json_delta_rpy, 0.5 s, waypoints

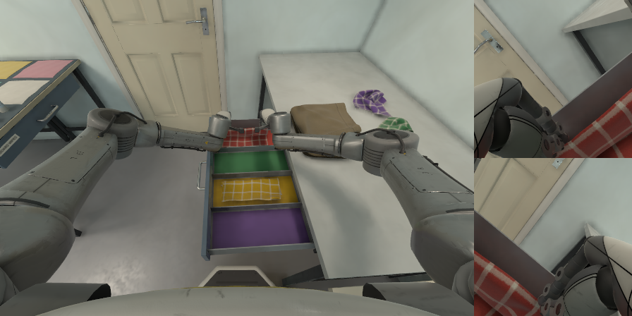R 819 -132 762, 30 2 -95, 94 15 30, 0, tips 18 45 134, 25 52 135, 7 53 136, -11 52 131. L 807 49 761, 30 1 -95, -95 2 -30, 0, tips 19 -53 132, 27 -58 137, 6 -48 133, -11 -52 132. Base. Head 0 52. Camera 133 -1 1374, 62 0 -79, 0 -100 0

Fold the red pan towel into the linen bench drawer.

{"right": {"position": {"x": -17.0, "y": 0.0, "z": -7.1}, "rotation": {"roll": 0.1, "pitch": 1.6, "yaw": 0.0}, "thumb": {"thumb_x": 3.0, "thumb_y": 28.0, "thumb_z": -14.0}, "index": {"index_x": -4.8, "index_y": -18.3, "index_z": -8.4}, "middle": {"middle_x": -1.6, "middle_y": -9.8, "middle_z": -5.5}, "ring": {"ring_x": 0.0, "ring_y": -0.2, "ring_z": -0.2}}, "left": {"position": {"x": -17.0, "y": -0.6, "z": -5.3}, "rotation": {"roll": 0.0, "pitch": 1.6, "yaw": -0.4}, "thumb": {"thumb_x": 1.9, "thumb_y": -22.3, "thumb_z": -12.0}, "index": {"index_x": -6.6, "index_y": 23.0, "index_z": -10.3}, "middle": {"middle_x": -0.3, "middle_y": 3.7, "middle_z": -2.2}}}
